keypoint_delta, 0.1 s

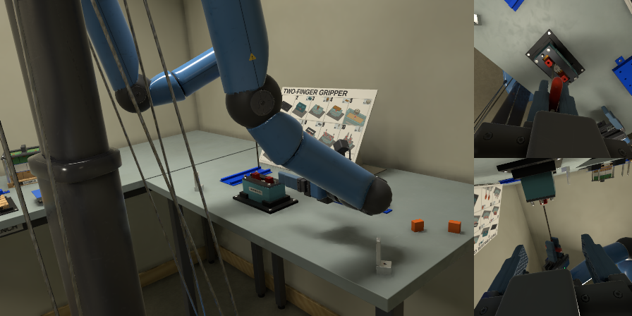R 116 318 943, -56 0 83, -83 0 -56, 80. L 27 222 1111, 1 100 0, 95 -1 -30, 16. Base. Camera 1238, -3 27 96, 99 10 0

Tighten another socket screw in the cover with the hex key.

R500500500500499500500500500 L497502515493500513504500485 B500500500
